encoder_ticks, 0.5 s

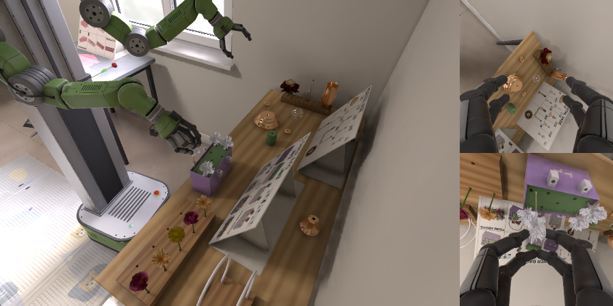R joints -16 -27 50 73 13 -59 -68, 577 -37 971, 70 14 -70, -20 98 0, 20, tips 18 -18 145, 18 18 145, -18 6 141, -18 -6 141. L joints 34 -13 46 91 146 98 -27, 511 538 1095, 53 41 -74, 58 46 67, 95, tips 18 56 147, 18 -55 147, -18 -55 147, -18 55 147. Torso joints 845. Base. Camera 909 -557 1535, -26 66 -70, 92 38 2
1865,1745,2618,2881,2194,1375,1275,20,18,-18,145,18,18,145,-18,6,141,-18,-6,141,2434,1902,2576,3085,3713,3164,1742,95,18,56,147,18,-55,147,-18,-55,147,-18,55,147,845,0,0,2048

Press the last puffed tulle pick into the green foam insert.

1880,1763,2599,2862,2189,1407,1249,5,18,-4,140,19,-1,137,-18,-1,139,-18,1,139,2434,1902,2575,3085,3713,3163,1742,95,18,56,147,18,-56,147,-18,-55,147,-18,56,147,845,0,0,2048
